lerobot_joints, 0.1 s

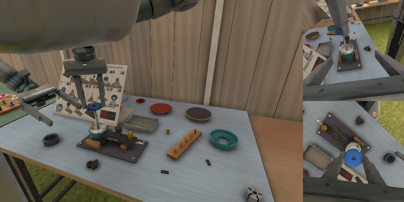R joints 80 -15 -112 107 -106 74 -86, 305 183 175, 0 0 -100, -53 85 0, 57. L joints 27 80 -89 105 164 -44 37, 272 307 130, 0 -91 -41, -100 0 0, 128. Torso joints 941. Base. Camera -105 -228 431, 83 36 -42, 38 -92 -2
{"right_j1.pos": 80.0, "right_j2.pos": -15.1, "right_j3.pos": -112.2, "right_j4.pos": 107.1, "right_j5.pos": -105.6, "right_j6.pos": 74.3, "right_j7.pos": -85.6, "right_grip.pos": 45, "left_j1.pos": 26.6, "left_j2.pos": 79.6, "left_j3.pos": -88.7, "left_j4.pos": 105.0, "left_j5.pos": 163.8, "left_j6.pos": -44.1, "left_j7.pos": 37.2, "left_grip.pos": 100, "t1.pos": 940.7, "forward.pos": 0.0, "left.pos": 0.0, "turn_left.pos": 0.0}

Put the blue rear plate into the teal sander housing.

{"right_j1.pos": 79.5, "right_j2.pos": -15.4, "right_j3.pos": -113.1, "right_j4.pos": 106.7, "right_j5.pos": -106.6, "right_j6.pos": 74.2, "right_j7.pos": -85.1, "right_grip.pos": 40, "left_j1.pos": 26.6, "left_j2.pos": 79.6, "left_j3.pos": -88.7, "left_j4.pos": 105.0, "left_j5.pos": 163.8, "left_j6.pos": -44.1, "left_j7.pos": 37.2, "left_grip.pos": 100, "t1.pos": 940.8, "forward.pos": 0.1, "left.pos": 0.2, "turn_left.pos": 0.0}
